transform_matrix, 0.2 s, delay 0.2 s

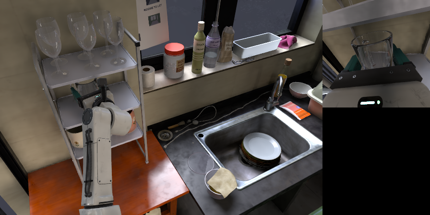R 481 -774 468, 19 -98 0, -98 -19 0, 78. Camera 535 -40 948, -33 -69 -64, -90 44 -1
matrix: 0.003 -0.983 0.186 0.481 -0.002 -0.186 -0.983 -0.774 1.000 0.002 -0.002 0.468; gripper: 0.078

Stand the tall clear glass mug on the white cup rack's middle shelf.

matrix: 0.001 -0.983 0.186 0.482 -0.001 -0.186 -0.983 -0.774 1.000 0.001 -0.001 0.462; gripper: 0.069
